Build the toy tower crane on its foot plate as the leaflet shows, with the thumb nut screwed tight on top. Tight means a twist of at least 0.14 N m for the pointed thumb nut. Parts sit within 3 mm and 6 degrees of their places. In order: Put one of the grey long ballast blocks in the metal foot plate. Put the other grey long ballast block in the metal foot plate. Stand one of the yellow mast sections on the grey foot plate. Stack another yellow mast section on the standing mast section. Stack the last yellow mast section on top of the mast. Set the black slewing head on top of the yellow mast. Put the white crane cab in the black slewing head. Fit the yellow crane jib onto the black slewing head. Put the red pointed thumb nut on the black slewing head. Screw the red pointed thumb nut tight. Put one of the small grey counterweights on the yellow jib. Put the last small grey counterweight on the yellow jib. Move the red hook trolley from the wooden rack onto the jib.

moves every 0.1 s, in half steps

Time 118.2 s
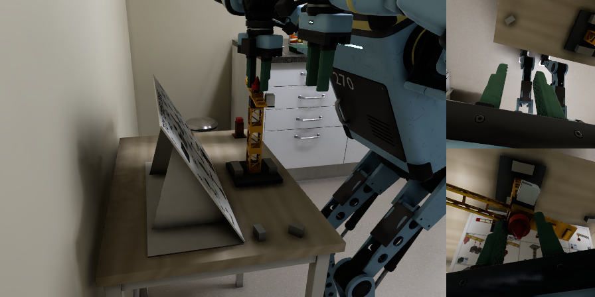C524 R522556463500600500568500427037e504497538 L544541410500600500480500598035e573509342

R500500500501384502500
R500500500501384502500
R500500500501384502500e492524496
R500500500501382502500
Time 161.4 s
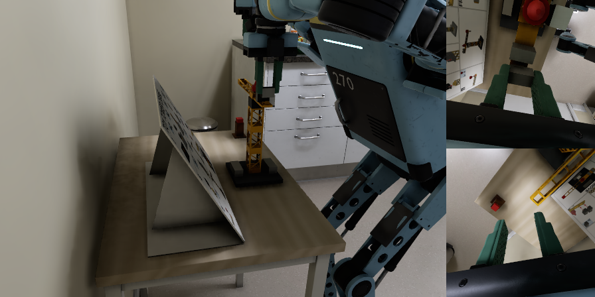C524 R520534507500600500461500408036e523492584 L526552445500600500598500520029e545502371

L498506492500504500500
L498506494
L499508498
L500508500
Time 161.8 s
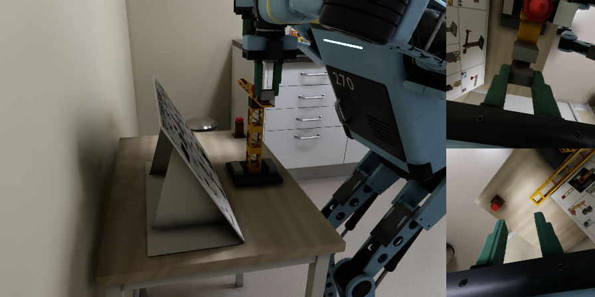C524 R520534507500600500461500408036e523492583 L525554444500600500598500518029e546503370

L500508500
L500508500
L500508500
L500508500
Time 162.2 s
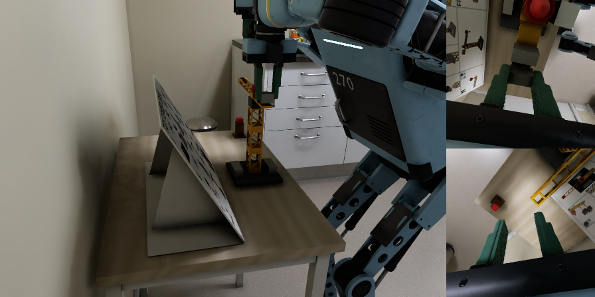C524 R520534507500600500461500408036e523492583 L525556444500600500598500518029e545504370

L500508500
L500506500
hold
hold
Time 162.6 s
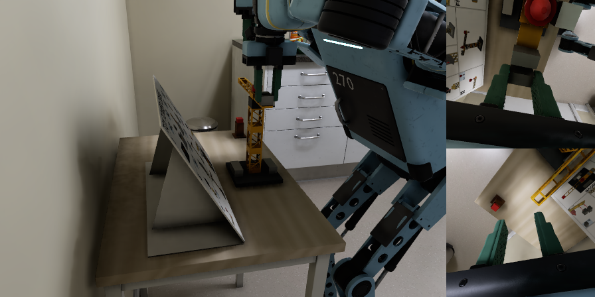C524 R520534507500600500461500408036e523492583 L525557444500600500598500518029e545504370

hold
R493520511500494500500 L500500500500500500512
R483544520500488500518
R473570532500482500500
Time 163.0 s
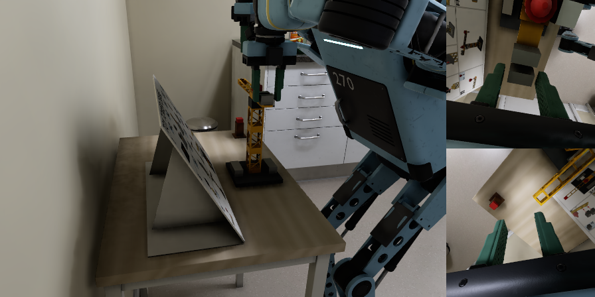C524 R518539509501600500465500406037e523495586 L525557444500600500598500518041e545504369

R469584540501476502500 L501498502
R471590545501474502500 L500480500
R476590548501474502500 L501460497
R487590551500474500500e531548544 L505442482
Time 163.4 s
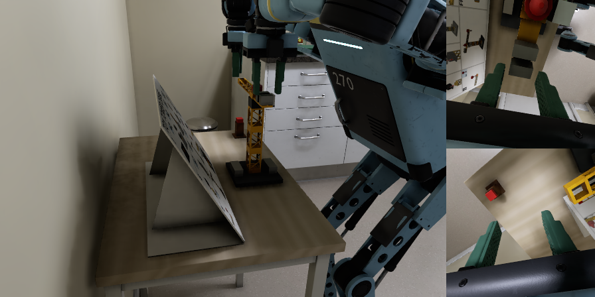C524 R512560520500600500486500401054e526509594 L525551444500600500598500518041e546503370

R497590554500474500500 L508434461
R508588556501474502500 L514440441
R517586558501474502500 L518452433
R520586554501472502500 L517464442
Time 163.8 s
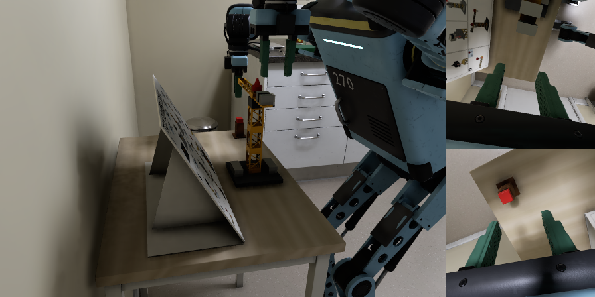C524 R514579532500600499506499400054e536519605 L528539431499600500598501518041e554499361

R518584549503474501500 L512474458
R513572532502480499500 L506486479
R506556513500488500500 L500496494499500498500
R501532502
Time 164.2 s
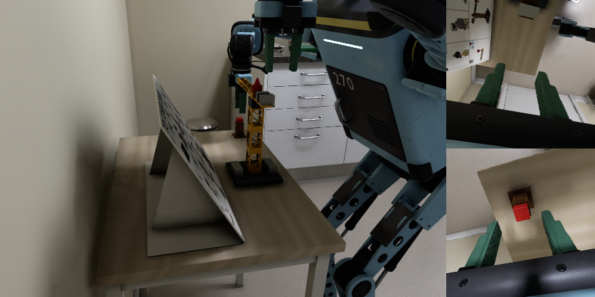C524 R517594537500600500519500402054e542525609 L529536427500600500598500518041e558498357

R500510500500498500500
hold
hold
R497518499
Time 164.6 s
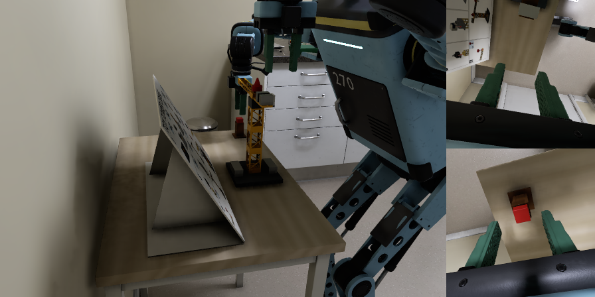C524 R516594537500600500520500402054e542526609 L529536427500600500598500518041e558498357

R497536499501500502480
R499538498 L500500500
R499530498
R499516498
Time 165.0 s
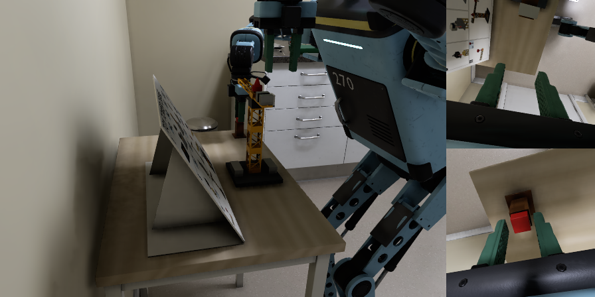C524 R516602537500600500520500402034e540527608 L529536427500600500598500518041e558498357

hold
hold
R500500500500500500466
hold
hold
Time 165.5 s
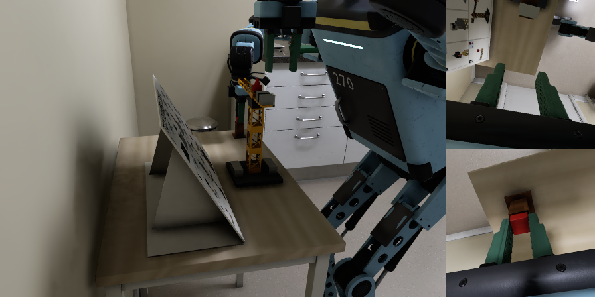C524 R516602536500600500520500402022e540528608 L529536427500600500598500518041e558498357

hold
hold
hold
R500476500
R500450500e505480503
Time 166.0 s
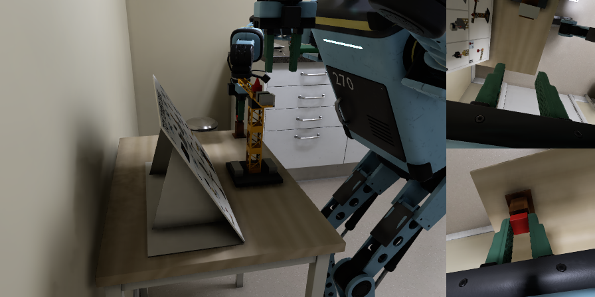C524 R516600536499600500520500402021e541527608 L529537427500600500598500518041e558498357

R497426499 Le504494499
R495412497
R479410492
R461416483
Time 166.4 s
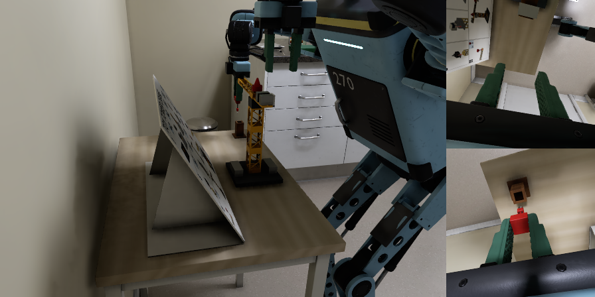C524 R513580535499600500520500402021e541522608 L530536427500600500598500518041e558497357

R465418465
R484418451
R502418442
R512420439499500498500
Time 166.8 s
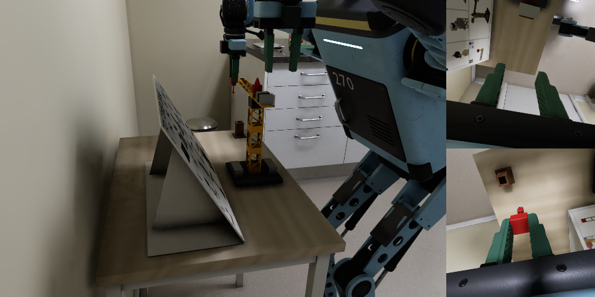C524 R510562525499600501520501402021e531514601 L529536427500600500598500518041e558497357

R515422438e459448452
R515422436e463440445
R514424434
R514424432
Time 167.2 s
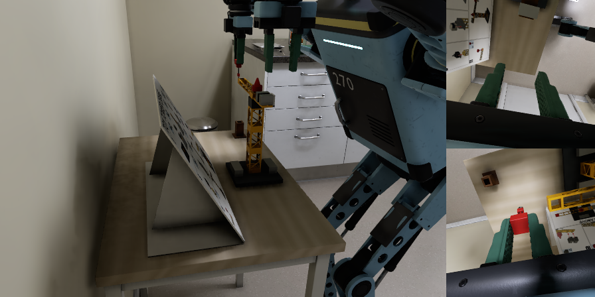C524 R513545511500600501520501402021e523502589 L529536427500600500598500518041e558498357

R511432431
R507448432
R503488457
R499526484e493500492
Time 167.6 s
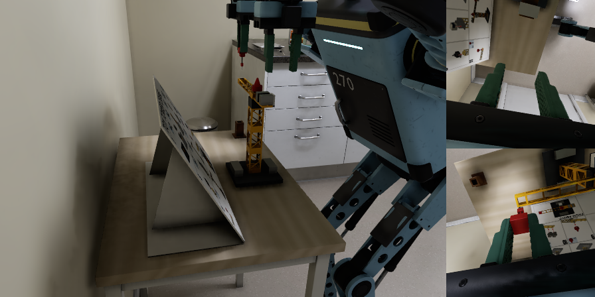C524 R514538500500600501519501402021e517494576 L529537427500600500598500518041e558498357

R499528498e498504501
R501510502
hold
R500500500
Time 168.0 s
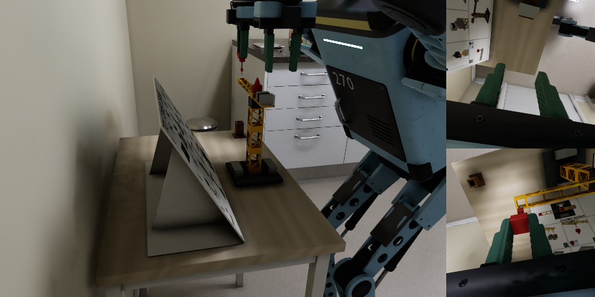C524 R514541500500600500519500402021e517494577 L529536427500600500598500518041e558497357

R500504500
R502516499
R504530499
R502538499
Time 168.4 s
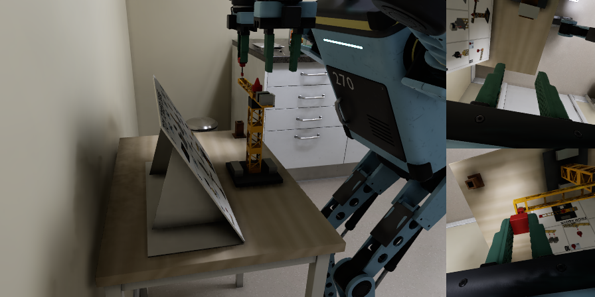C524 R515545500500600501519501402021e516495577 L529536427500600500598500518041e558497357

R500538500
R500536500
R501532502
R500526500
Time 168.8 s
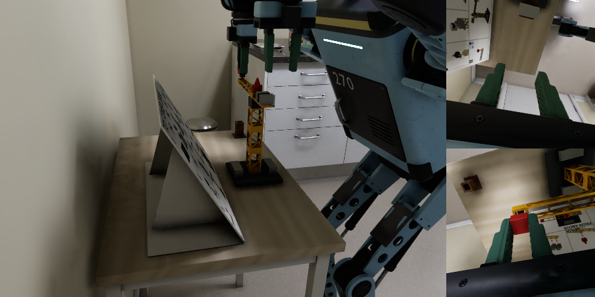C524 R515553500500600500520500402021e515499577 L529536427500600500598500518041e558497357

R500518500
R500516500
R500514500
R499508498
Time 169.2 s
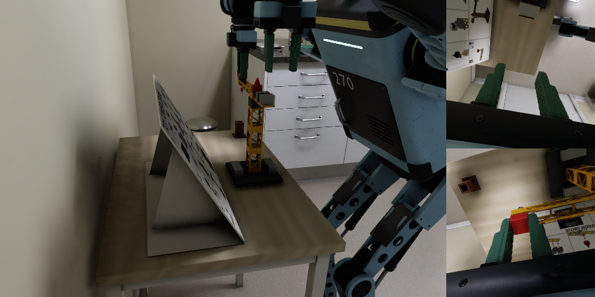C524 R515556500500600500520500402021e514501577 L529536427500600500598500518041e558497357

hold
R500500500
hold
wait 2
R500500500500500500512 L500500500500500500540
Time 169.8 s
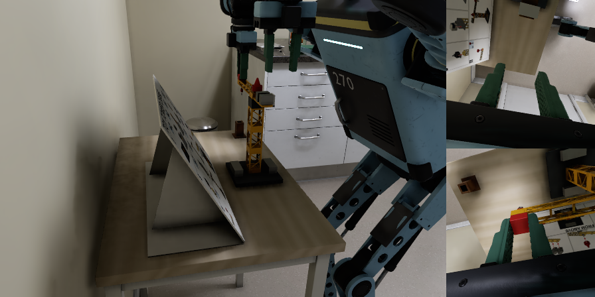C524 R515556500500600500520500402022e514501577 L529536427500600500598500518041e558497357

L500500500500500500540
L500500500500500500540
L500500500500500500540
L500500500500500500538
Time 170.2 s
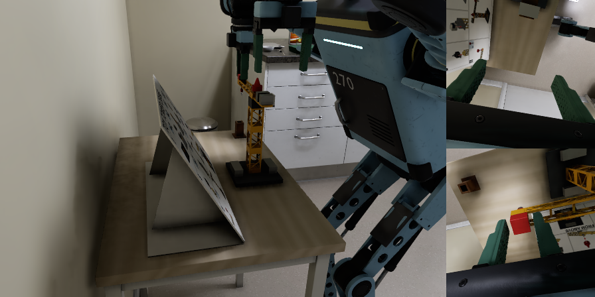C524 R515556500500600500520500402033e514501577 L529536427500600500598500518094e558497357

hold
hold
hold
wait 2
R502486499
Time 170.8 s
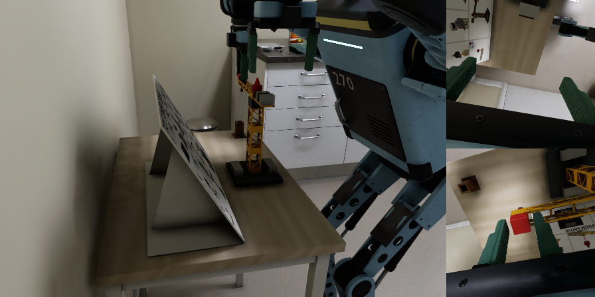C524 R515556500500600500520500402033e514501577 L529536427500600500598500518110e558497357

R502462499
R514436504500500500540e516466503
R537420511500500500540e524456509
R548420512500500500540e524458509
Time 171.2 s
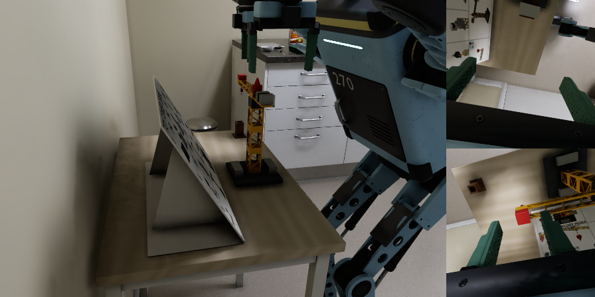C524 R520541501500600500519500402058e517495578 L529536427500600500598500518110e558498357

R542436512500500500540
R526460508500500500540
R509484503500500500530
hold
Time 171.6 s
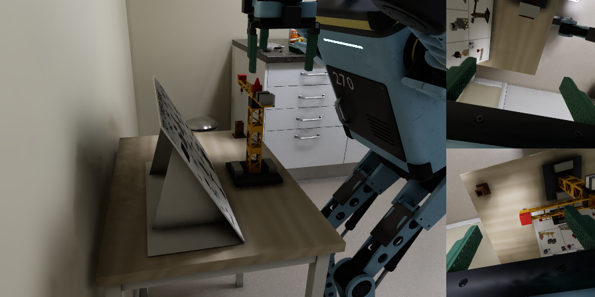C524 R525534502499600500519500402110e520490579 L529537427500600500598500518110e558497357

hold
hold
R500500500
hold
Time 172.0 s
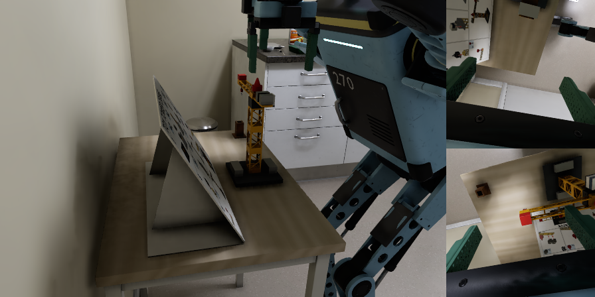C524 R525534502499600500519500402110e520490579 L529536427500600500598500518110e558497357

hold
hold
hold
hold
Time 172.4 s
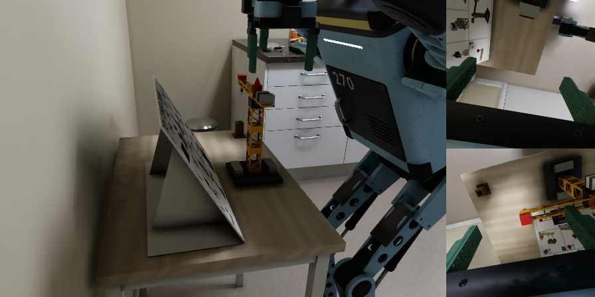C524 R525534502499600500519500402110e520490579 L529536427500600500598500518110e558497357

done
